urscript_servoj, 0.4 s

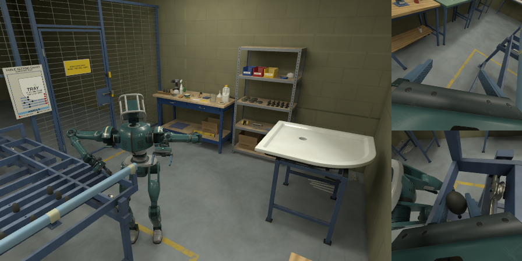R joints 76 101 -112 143 -66 35 -72, 224 -191 68, 8 76 -64, 99 -12 -1, 39. L joints 103 77 -81 130 -119 66 55, 492 278 319, 85 -9 -52, -10 -99 1, 110. Torso joints 390. Base. Camera 1939 493 1141, -93 1 -37, 1 100 0
servoj([1.3226, 1.7669, -1.9537, 2.4928, -1.1473, 0.6144, -1.2578]) # right
rq_move(164) # right
servoj([1.7973, 1.3367, -1.4150, 2.2715, -2.0717, 1.1532, 0.9520]) # left
rq_move(0) # left
set_torso([0.390])
set_base([0.000, 0.000, 0.0000])

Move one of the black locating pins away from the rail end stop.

servoj([1.3184, 1.7940, -1.9637, 2.4831, -1.1193, 0.6281, -1.3132]) # right
rq_move(187) # right
